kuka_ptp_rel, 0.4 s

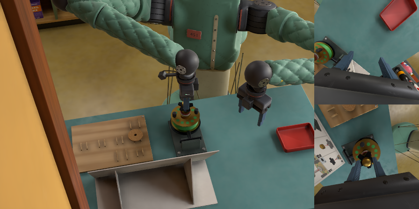R joints 134 30 -116 115 -56 75 149, 624 -26 167, 0 0 -100, -98 -22 0, 35. L joints 107 49 -83 110 107 -104 25, 689 214 203, 0 0 -100, 62 79 0, 75. Torso joints 455. Camera 1808 104 1514, -65 -13 -75, -16 99 -4

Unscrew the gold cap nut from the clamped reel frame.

R: PTP_REL {A1 0.73, A2 -0.33, A3 -0.73, A4 0.08, A5 0.36, A6 -0.61, A7 5.01}
